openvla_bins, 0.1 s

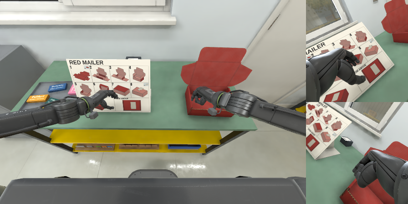R 193 -12 550, -30 37 88, -30 -91 28, 0, tips 17 37 67, 14 40 104, 5 37 63, -8 34 56, -19 32 50. L -190 1 555, 39 34 86, -22 94 -27, 40, tips 13 -13 104, 18 -65 105, 3 -65 106, -10 -66 102, -23 -67 92. Base. Head 0 54. Camera 1363, 0 -58 -81

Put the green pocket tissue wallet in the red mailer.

128 128 128 128 128 128 0 128 128 128 128 128 128 128 128 128 128 128 128 128 128 128 128 128 128 128 128 128 127 128 128 128 128 128 128 128 128 128 128 128 128 128 128 128 128 150 128 128 128
